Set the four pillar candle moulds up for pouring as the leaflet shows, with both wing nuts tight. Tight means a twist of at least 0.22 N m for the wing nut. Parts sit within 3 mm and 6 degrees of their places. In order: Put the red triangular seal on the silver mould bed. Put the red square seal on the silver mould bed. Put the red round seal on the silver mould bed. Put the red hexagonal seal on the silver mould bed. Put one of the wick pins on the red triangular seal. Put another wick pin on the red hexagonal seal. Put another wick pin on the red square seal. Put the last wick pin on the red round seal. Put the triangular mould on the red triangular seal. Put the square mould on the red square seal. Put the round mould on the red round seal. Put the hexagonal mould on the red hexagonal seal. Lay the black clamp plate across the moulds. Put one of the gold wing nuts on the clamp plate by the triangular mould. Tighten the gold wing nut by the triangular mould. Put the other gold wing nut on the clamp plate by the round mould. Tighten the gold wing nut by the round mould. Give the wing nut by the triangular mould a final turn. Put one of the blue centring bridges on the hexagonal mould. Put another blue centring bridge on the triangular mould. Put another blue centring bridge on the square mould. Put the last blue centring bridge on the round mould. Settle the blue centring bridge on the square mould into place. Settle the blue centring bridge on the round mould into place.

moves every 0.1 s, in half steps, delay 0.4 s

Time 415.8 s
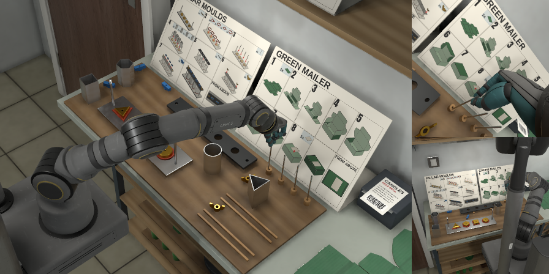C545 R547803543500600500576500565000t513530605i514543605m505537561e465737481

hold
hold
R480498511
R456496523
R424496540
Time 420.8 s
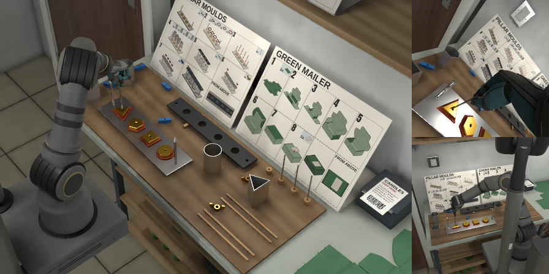C545 R435806603503600503576496565000t513530605i514543605m505537561e428719516

hold
hold
hold
hold
Rt500501500
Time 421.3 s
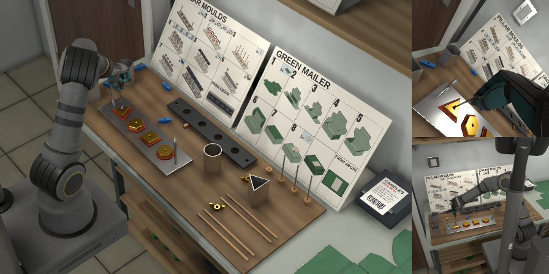C545 R435808603503600503576496565000t513530605i514543605m505537561e429720517

Rt500499500
Rt500498500i500502501
Rt500498500i499503501
Rt500498500i499505501
Rt500494499i498510500m500500501
Rt500496500i499509500
Rt500499500i499507499
Rm500500501
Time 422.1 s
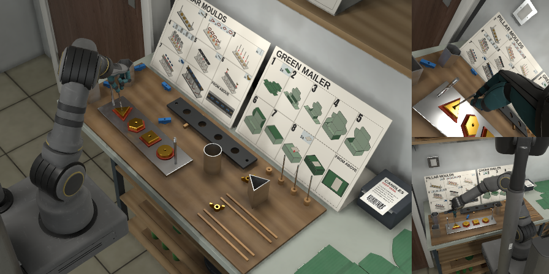C545 R435808603503600503576496565000t512528605i514544606m505537561e429720517

Ri500501500
R502496500
R502490500
R502482498
R502474498
R502466498
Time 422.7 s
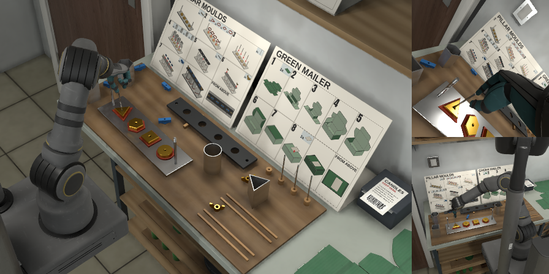C545 R435808603503600503576496565007t512525605i513553605m505537562e429720517

R505460497
R520454489
R542450477
R574458457
R601468442498500502500
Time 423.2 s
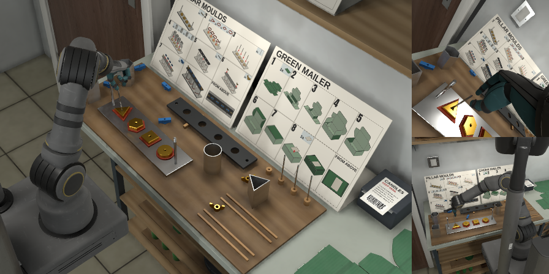C545 R435804603503600503576496565006t512526605i513553606m505537562e428718515

R619482430
R628492426
R632498424
R634500423
R637500421
